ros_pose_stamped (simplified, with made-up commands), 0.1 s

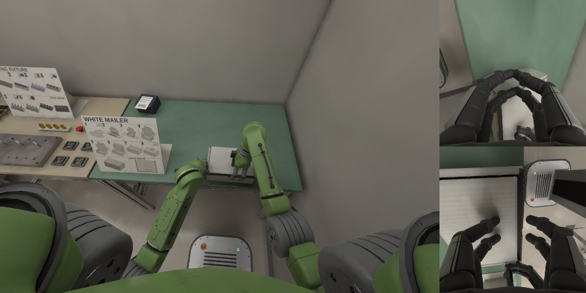R 429 -51 962, -9 15 -98, -100 2 9, 43, tips 19 -29 146, 18 30 146, -18 31 146, -18 -31 147. L 439 114 951, 57 -2 -82, 82 -1 57, 0, tips 18 6 146, 18 -4 146, -18 0 144, -18 9 148. Base. Head 4 56. Camera 100 6 1645, 56 4 -83, 7 -100 0
right_pose: {position: {x: 0.4294, y: -0.0507, z: 0.9616}, orientation: {x: -0.694, y: 0.715, z: 0.087, w: 0.021}}
right_gripper: {position: 0.0433}
right_thumb: {thumb_x: 0.0187, thumb_y: -0.0289, thumb_z: 0.1462}
right_index: {index_x: 0.0184, index_y: 0.0304, index_z: 0.1462}
right_middle: {middle_x: -0.0184, middle_y: 0.0313, middle_z: 0.1463}
right_ring: {ring_x: -0.0184, ring_y: -0.0308, ring_z: 0.1466}
left_pose: {position: {x: 0.4391, y: 0.1137, z: 0.9510}, orientation: {x: 0.680, y: 0.670, z: 0.207, w: 0.216}}
left_gripper: {position: 0.0000}
left_thumb: {thumb_x: 0.0181, thumb_y: 0.0055, thumb_z: 0.1456}
left_index: {index_x: 0.0184, index_y: -0.0038, index_z: 0.1462}
left_middle: {middle_x: -0.0184, middle_y: 0.0005, middle_z: 0.1442}
left_ring: {ring_x: -0.0184, ring_y: 0.0085, ring_z: 0.1484}
base: {forward: 0.0000, left: 0.0000, turn_left: 0.000}
head: {pan: 0.069, tilt: 0.979}

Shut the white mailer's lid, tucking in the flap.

right_pose: {position: {x: 0.4288, y: -0.0501, z: 0.9555}, orientation: {x: -0.694, y: 0.714, z: 0.087, w: 0.015}}
right_gripper: {position: 0.0432}
right_thumb: {thumb_x: 0.0187, thumb_y: -0.0286, thumb_z: 0.1463}
right_index: {index_x: 0.0184, index_y: 0.0302, index_z: 0.1463}
left_pose: {position: {x: 0.4405, y: 0.1145, z: 0.9442}, orientation: {x: 0.679, y: 0.670, z: 0.210, w: 0.212}}
left_gripper: {position: 0.0005}
left_thumb: {thumb_x: 0.0182, thumb_y: -0.0185, thumb_z: 0.1304}
left_index: {index_x: 0.0184, index_y: 0.0316, index_z: 0.1196}
left_middle: {middle_x: -0.0184, middle_y: 0.0317, middle_z: 0.1215}
left_ring: {ring_x: -0.0184, ring_y: -0.0327, ring_z: 0.1194}
base: {forward: -0.0002, left: 0.0000, turn_left: 0.000}
head: {pan: 0.068, tilt: 0.978}
